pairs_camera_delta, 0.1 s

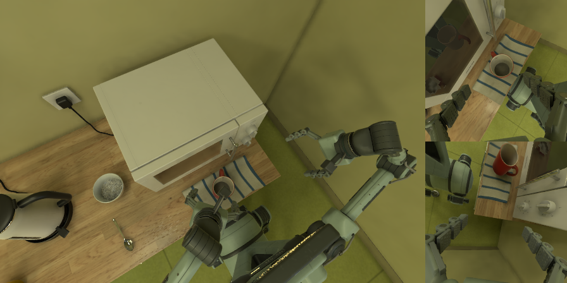R 277 49 652, -43 23 87, -46 -89 0, 116. L 6 179 626, 11 -9 99, 95 29 -8, 113. Camera 824, 4 -36 -93

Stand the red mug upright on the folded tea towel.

R: position x=+0 y=+0 z=+0 rotation rx=+0.0 ry=+0.0 rz=+0.0 | L: position x=-29 y=+13 z=-38 rotation rx=-0.1 ry=-0.1 rz=-0.1 grip=+2
